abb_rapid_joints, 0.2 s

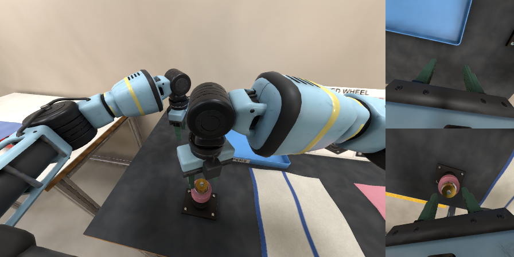R joints 127 11 -85 108 101 -93 69, 381 22 1003, 0 0 -100, 48 -88 0, 53. L joints 116 23 -80 74 87 -98 -41, 599 138 967, 0 -1 -100, -100 2 0, 59. Torso joints 400. Base. Camera 201 15 1316, 77 14 -63, 18 -98 0
T_ROB_R: MoveAbsJ [126.8,10.9,-85.5,107.9,100.8,-93.1,68.7], vmax, fine, tool0;
T_ROB_R: g_MoveTo 52.8;
T_ROB_L: MoveAbsJ [116.0,23.2,-80.0,74.2,86.6,-98.3,-40.7], vmax, fine, tool0;
T_ROB_L: g_MoveTo 59.0;
Set_torso [400.3];
Set_base [0.0,0.0,0.0];

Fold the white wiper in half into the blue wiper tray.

T_ROB_R: MoveAbsJ [127.0,12.5,-83.9,109.3,101.6,-94.5,61.8], vmax, fine, tool0;
T_ROB_L: MoveAbsJ [116.0,23.1,-80.0,74.1,86.5,-98.4,-40.7], vmax, fine, tool0;
Set_base [0.0,-0.1,0.0];
